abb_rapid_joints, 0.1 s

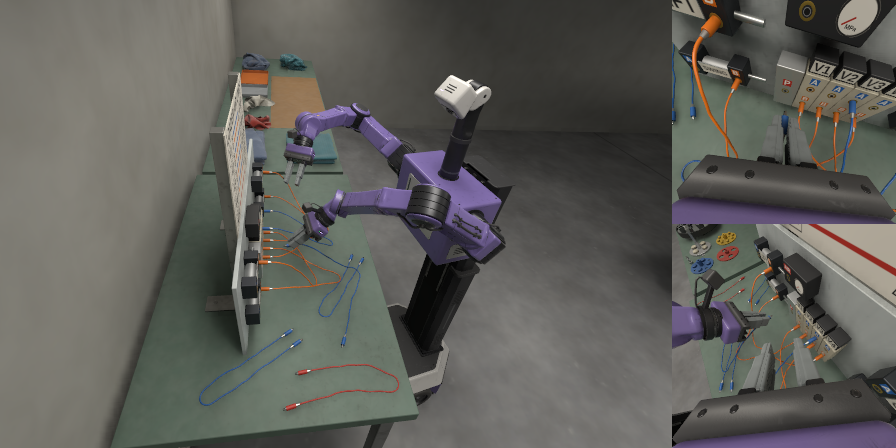R joints 133 71 64 112 105 62 -36, 526 -200 302, 43 61 -67, 82 -57 0, 28. L joints 130 4 53 103 -93 -62 -58, 562 -39 168, 73 -6 -68, -8 -100 0, 10. Torso joints 742. Base. Camera 771 780 954, -31 -71 -64, -94 33 8
T_ROB_R: MoveAbsJ [133.2,71.5,64.2,112.4,105.3,62.4,-36.4], vmax, fine, tool0;
T_ROB_R: g_MoveTo 28.5;
T_ROB_L: MoveAbsJ [130.0,4.0,53.4,103.4,-92.8,-62.5,-58.3], vmax, fine, tool0;
T_ROB_L: g_MoveTo 10.2;
Set_torso [742.1];
Set_base [0.0,0.0,0.0];

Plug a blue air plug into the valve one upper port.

T_ROB_R: MoveAbsJ [133.1,71.6,64.2,112.4,105.4,62.4,-36.5], vmax, fine, tool0;
T_ROB_L: MoveAbsJ [125.6,1.9,54.3,96.9,-96.0,-58.3,-64.9], vmax, fine, tool0;
T_ROB_L: g_MoveTo 0.4;
Set_base [-0.1,0.0,0.0];
